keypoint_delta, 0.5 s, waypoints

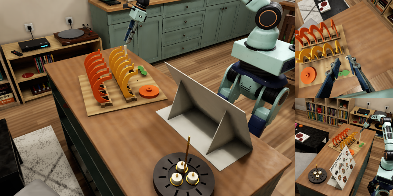R -115 503 1313, -40 90 -16, -35 1 94, 32. Base. Camera 716, 0 58 82, 100 0 0

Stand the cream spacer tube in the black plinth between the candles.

R500500499 B500488500
